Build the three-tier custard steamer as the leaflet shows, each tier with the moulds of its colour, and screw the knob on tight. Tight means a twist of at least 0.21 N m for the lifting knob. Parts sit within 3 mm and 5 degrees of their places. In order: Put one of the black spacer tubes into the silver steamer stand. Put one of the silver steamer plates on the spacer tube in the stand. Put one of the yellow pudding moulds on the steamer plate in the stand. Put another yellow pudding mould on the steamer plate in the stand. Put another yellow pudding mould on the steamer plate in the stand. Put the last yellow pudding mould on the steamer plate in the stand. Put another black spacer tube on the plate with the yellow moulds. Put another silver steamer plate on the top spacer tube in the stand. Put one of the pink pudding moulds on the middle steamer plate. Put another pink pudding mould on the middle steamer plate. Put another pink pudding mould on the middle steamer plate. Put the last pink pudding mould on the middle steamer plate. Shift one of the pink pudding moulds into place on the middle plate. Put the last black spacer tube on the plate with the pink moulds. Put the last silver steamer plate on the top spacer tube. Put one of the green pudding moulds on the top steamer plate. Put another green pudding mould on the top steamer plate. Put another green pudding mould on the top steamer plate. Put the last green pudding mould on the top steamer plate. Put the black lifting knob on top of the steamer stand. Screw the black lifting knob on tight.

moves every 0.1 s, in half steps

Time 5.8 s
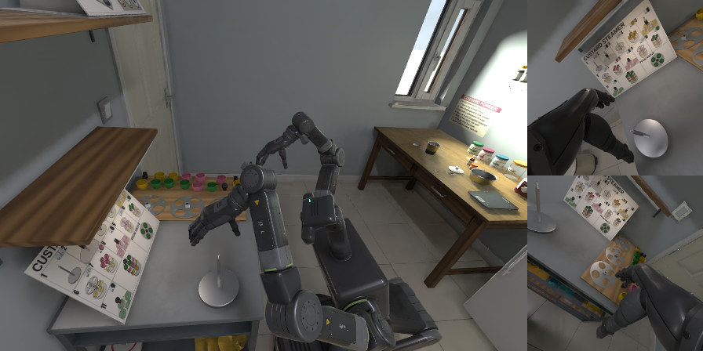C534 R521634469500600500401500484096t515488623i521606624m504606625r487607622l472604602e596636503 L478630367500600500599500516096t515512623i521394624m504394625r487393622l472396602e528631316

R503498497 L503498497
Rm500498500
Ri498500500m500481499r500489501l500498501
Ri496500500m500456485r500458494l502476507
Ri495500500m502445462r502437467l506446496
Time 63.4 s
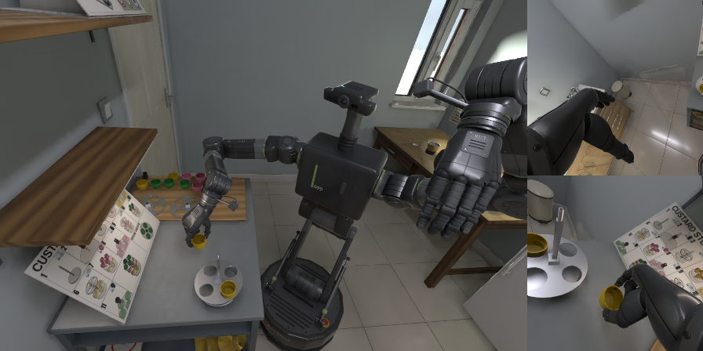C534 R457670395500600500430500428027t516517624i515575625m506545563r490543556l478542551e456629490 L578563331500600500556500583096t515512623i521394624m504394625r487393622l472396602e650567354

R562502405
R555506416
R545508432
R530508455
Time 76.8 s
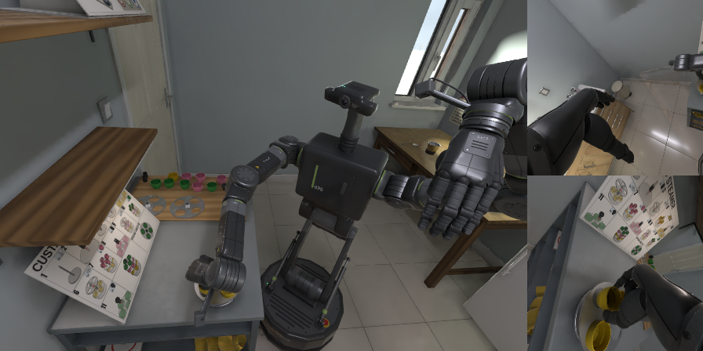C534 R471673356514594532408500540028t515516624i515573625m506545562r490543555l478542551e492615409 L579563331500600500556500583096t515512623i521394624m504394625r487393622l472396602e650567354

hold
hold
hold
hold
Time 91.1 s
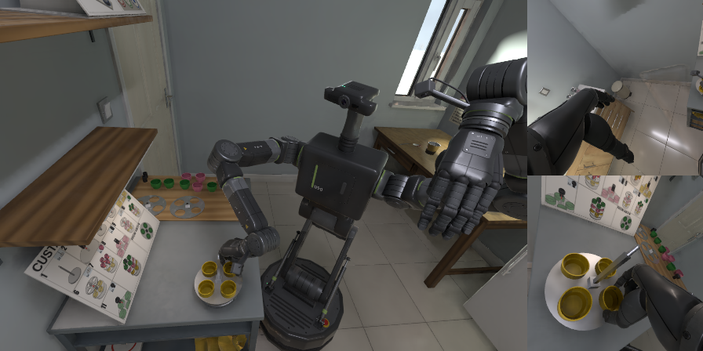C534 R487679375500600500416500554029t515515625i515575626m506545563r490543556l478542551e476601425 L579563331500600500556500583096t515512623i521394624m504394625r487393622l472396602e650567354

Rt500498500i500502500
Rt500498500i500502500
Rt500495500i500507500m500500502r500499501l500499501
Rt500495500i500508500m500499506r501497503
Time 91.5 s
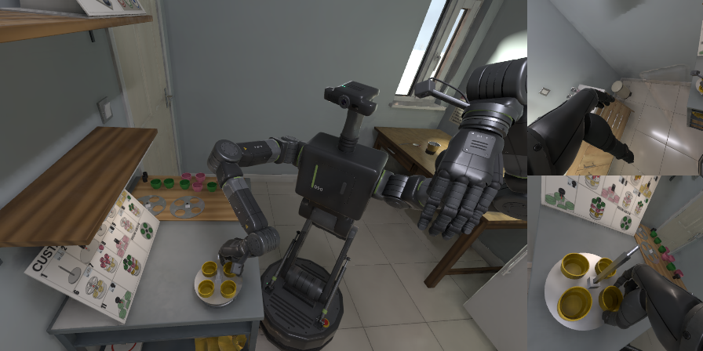C534 R487679375500600500416500554032t515513625i515577626m506545563r490543556l478542551e476601425 L579563331500600500556500583096t515512623i521394624m504394625r487393622l472396602e650567354

Rm500500506r500498506l501498505
Rt500499500m500500506r500499504l501499504
Rm500500506r500500503
Rr500501504l501499503
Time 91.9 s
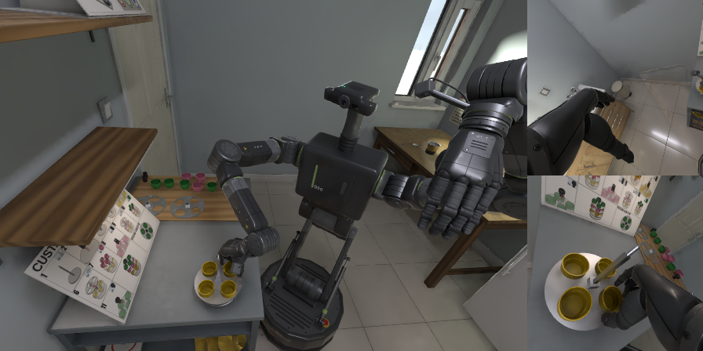C534 R487679375500600500416500554040t515509624i515584626m506544570r490540561l478540555e476601425 L579563331500600500556500583096t515512623i521394624m504394625r487393622l472396602e650567354

hold
Rr500501503l501499503
Rr500500502l500500502
hold
R500490503
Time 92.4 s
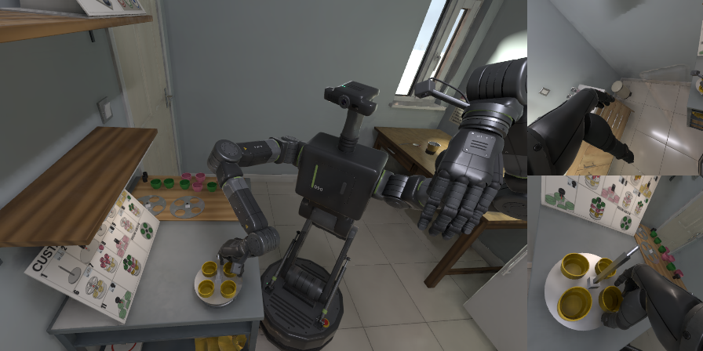C534 R487679375500600500416500554040t515509624i515585626m506544574r490541565l479539559e476601425 L579563331500600500556500583096t515512623i521394624m504394625r487393622l472396602e650567354

R500476503
R491466515
R475462539498500501500
R454468564497498503500e459468567
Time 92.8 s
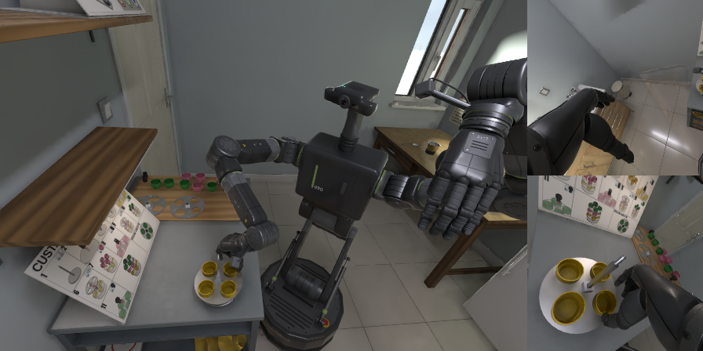C534 R485674378499600500416500554040t515509624i515585626m506544574r490541566l479539559e473598429 L579563331500600500556500583096t515512623i521394624m504394625r487393622l472396602e650567354

R439482584496498501500
R436494595496498501500
R435500598495498504500
R434500596495498504500
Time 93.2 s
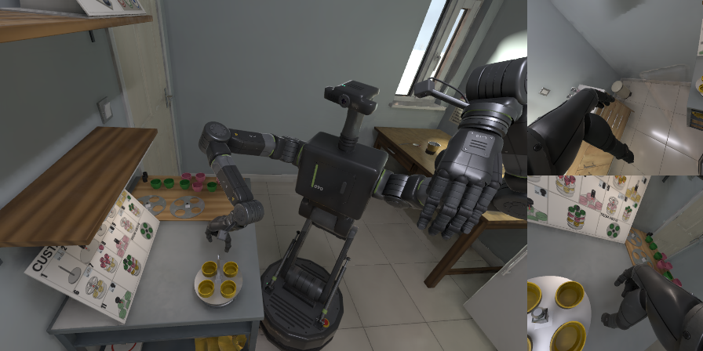C534 R474672393498600497415500553040t515509624i515585626m506544574r490541566l479539559e463595448 L579563331500600500556500583096t515512623i521394624m504394625r487393622l472396602e650567354

R434500596495498504500e465500617
R434498596494498502500e472504627
R436498595494498505500e481510627
R434498596494498505500e487532638
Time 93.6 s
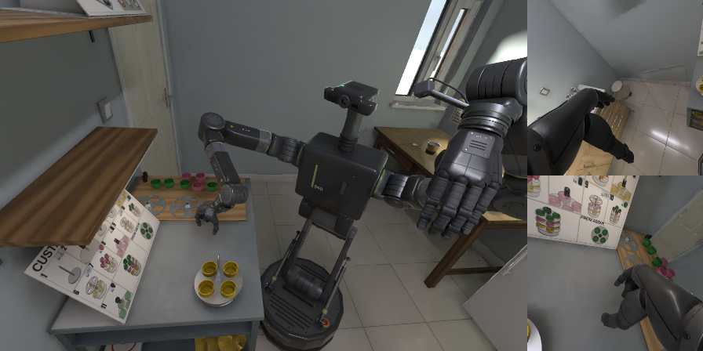C534 R459672414496600492414501551040t515509624i515585626m506544574r490541566l479539559e457596473 L579563331500600500556500583096t515512623i521394624m504394625r487393622l472396602e650567354

R435500598494498505500e496554646
R435500598493498504500e510570650
R434498596494498505500e526566647
R434498596494496505500t500505500i500496500
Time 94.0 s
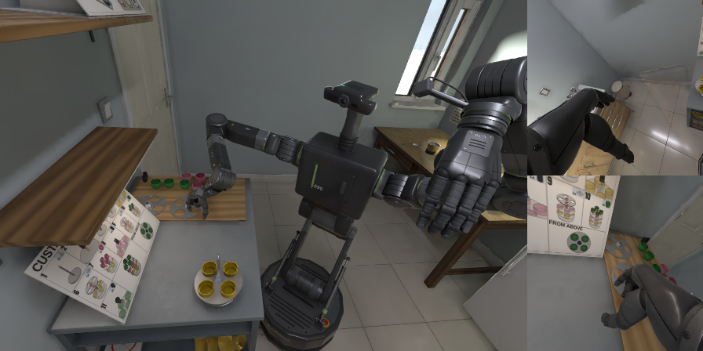C534 R445672434494599487413501550040t515509624i515585626m506544574r490541566l479539559e459608503 L578562331500600500556500583096t515512623i521394624m504394625r487393622l472396602e650567354

R437500593492496506500t500510500i500490500
R436500595492498506500t500511500i500489500
R436498595492498506500t500501500i500499500
R433498594494498505500t501506499i501494499m500500499r500500499l500501499e574548592
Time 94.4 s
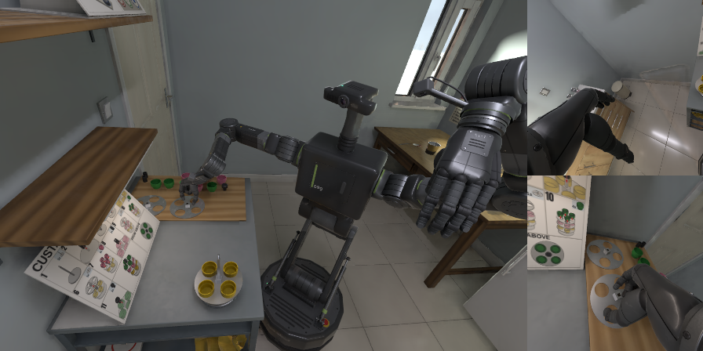C534 R432672452491598481412501547026t515519625i515575626m506544574r490541566l479539559e471622527 L579562331500600500556500583096t515512623i521394624m504394625r487393622l472396602e650567354

R434498596494498505500t500502500i500497500m500500501r500499500l500500501e574540577
R433498594494498505500t500504500i500496500l500500501e568538560
R432498590492496506500t500502500i500496500m500500501
R426500587492496506500t500501500i500499500
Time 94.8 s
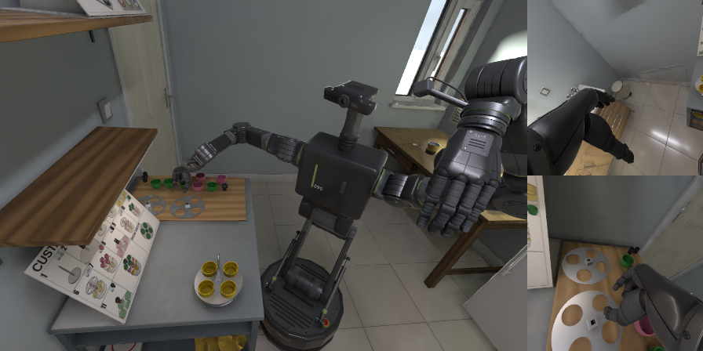C534 R420672469489597477411501546022t515521624i515572626m506544574r490540566l479539560e485630541 L579562332500600500556500583096t515512623i521394624m504394625r487393622l472396602e650567354

R424500584494498505500
R418498580493498504500e520512512
R415498573493498504500e507512502
R411498571494498505500
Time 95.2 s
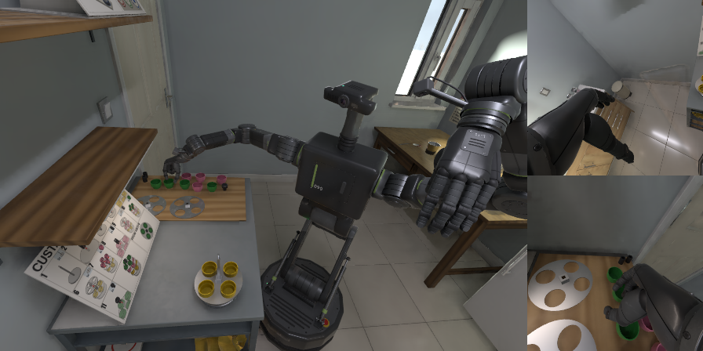C534 R401673488487595471410501543020t515522624i515571626m506544574r490540566l478539560e490632544 L579562332500600500556500583096t515512623i521394624m504394625r487393622l472396602e650567354

R409498565494498505500
R408498561494498505500
R405496558494498505500e461488472
R405498558495498504500e454486463
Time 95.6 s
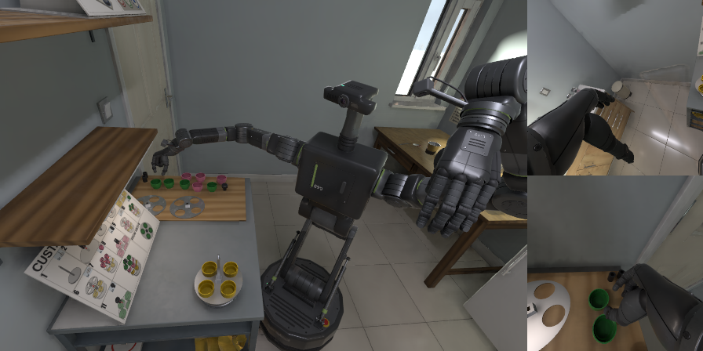C534 R383673501486593466409501542020t515522624i515571626m506544574r490540566l478539560e484630540 L579562332500600500556500583096t515512623i521394624m504394625r487393622l472396602e650567354

R402498557495498504500e445478452
R410500554495498504500
R422506547
R446506532
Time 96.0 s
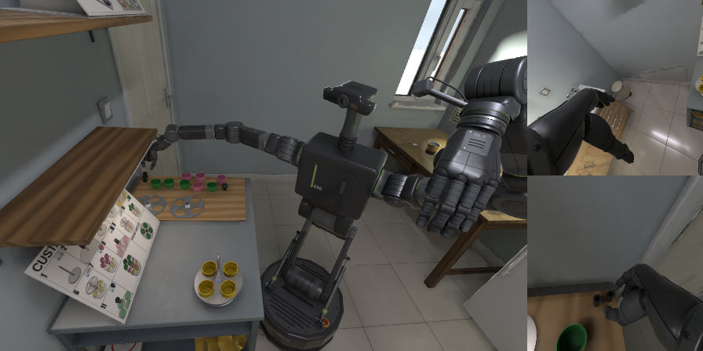C534 R365674513485592463408501540020t515522624i515571626m506544574r490540566l478539560e473625530 L578562332500600500556500583096t515512623i521394624m504394625r487393622l472396602e650567354

R470508514500502503500
R490508500
hold
hold
